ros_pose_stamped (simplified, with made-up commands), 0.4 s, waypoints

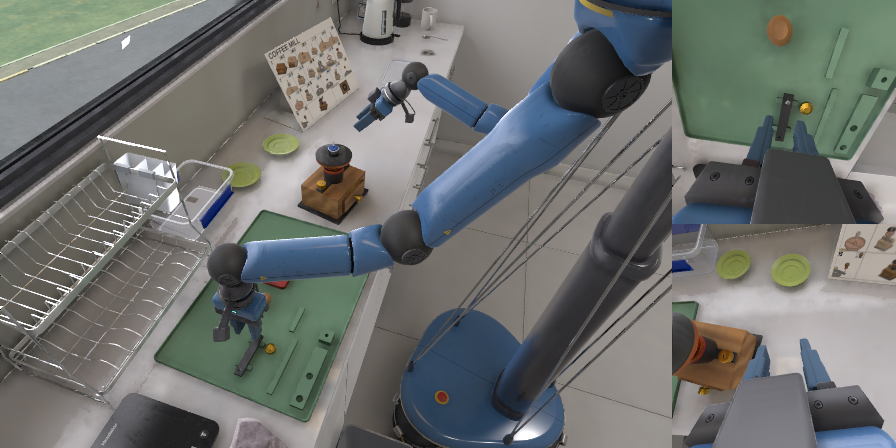R 639 -167 1024, 62 24 -75, 36 -93 0, 44. L 495 552 937, 0 -1 -100, -98 -20 1, 31. Base. Camera 91 845 1737, 37 -59 -71, -84 -54 1
right_pose: {position: {x: 0.6393, y: -0.1671, z: 1.0241}, orientation: {x: -0.920, y: -0.170, z: -0.348, w: 0.064}}
right_gripper: {position: 0.0440}
left_pose: {position: {x: 0.4949, y: 0.5521, z: 0.9369}, orientation: {x: 0.776, y: -0.631, z: 0.001, w: 0.004}}
left_gripper: {position: 0.0305}
base: {forward: 0.0000, left: 0.0000, turn_left: 0.000}

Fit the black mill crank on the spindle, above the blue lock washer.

right_pose: {position: {x: 0.6396, y: -0.1674, z: 1.0239}, orientation: {x: -0.920, y: -0.170, z: -0.347, w: 0.064}}
left_pose: {position: {x: 0.4886, y: 0.5725, z: 0.8947}, orientation: {x: 0.778, y: -0.629, z: 0.001, w: 0.001}}
